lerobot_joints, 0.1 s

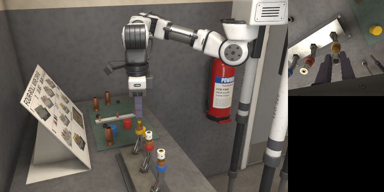R joints 26 103 -84 118 -76 89 89, 589 238 181, 0 0 -100, 7 -100 0, 18. Torso joints 660. Base. Camera 534 868 494, 5 -92 -38, -100 -5 -3
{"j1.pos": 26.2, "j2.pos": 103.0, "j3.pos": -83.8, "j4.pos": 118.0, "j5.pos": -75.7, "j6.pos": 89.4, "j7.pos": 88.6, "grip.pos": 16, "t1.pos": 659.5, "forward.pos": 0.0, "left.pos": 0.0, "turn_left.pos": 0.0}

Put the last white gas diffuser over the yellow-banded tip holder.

{"j1.pos": 26.2, "j2.pos": 102.8, "j3.pos": -83.7, "j4.pos": 118.0, "j5.pos": -75.8, "j6.pos": 89.6, "j7.pos": 88.6, "grip.pos": 9, "t1.pos": 658.6, "forward.pos": 0.0, "left.pos": 0.1, "turn_left.pos": 0.0}
